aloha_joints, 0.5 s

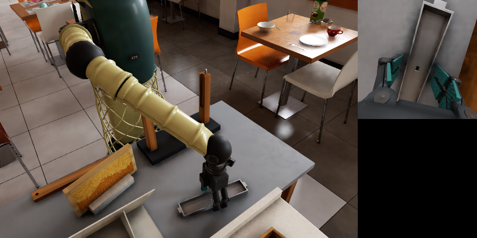R joints 105 10 43 61 129 62 134, 948 -58 25, 0 0 -100, 99 -16 0, 78. Torso joints 605. Base. Camera 1356 -397 810, -68 37 -64, 51 86 -5
[1.833, 0.168, 0.752, 1.065, 2.243, 1.089, 2.341, 0.69, 0.605, 0.000, 0.000, 0.000]

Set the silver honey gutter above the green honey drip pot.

[1.826, 0.167, 0.750, 1.064, 2.240, 1.082, 2.343, 0.34, 0.605, 0.000, 0.000, 0.000]
